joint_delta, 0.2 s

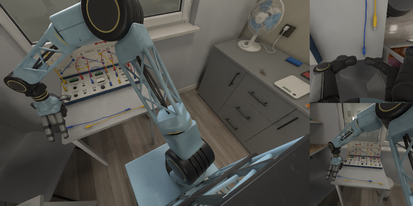R joints -11 37 43 98 -25 58 -108, 549 453 74, -7 1 -100, -98 17 7, 19, tips 0 -24 157, 30 122 159, 0 18 159, -30 124 157. Torso joints 329. Base. Camera 6 170 692, 53 -27 -80, -46 -89 0

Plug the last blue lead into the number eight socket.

R497510503522482478478499t500501501i500503497m500502501r500500499 B500500500
